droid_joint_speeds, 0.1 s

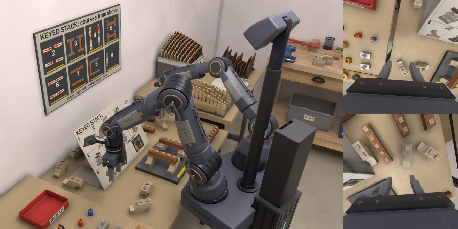R joints -10 59 -4 59 -18 65 17, 621 -137 129, 0 0 -100, -3 -100 0, 50. L joints 6 9 -26 113 -17 49 8, 335 407 189, 0 0 -100, 48 -87 0, 50. Torso joints 534. Base. Camera -534 1010 1105, 59 -62 -52, -69 -72 6

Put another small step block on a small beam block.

[-0.01, -0.08, 0.00, 0.13, -0.01, -0.06, 0.02, 0.55, -0.01, -0.08, -0.01, 0.06, -0.03, -0.01, 0.00, 0.55, 0.000, 0.167, 0.046, -0.24]
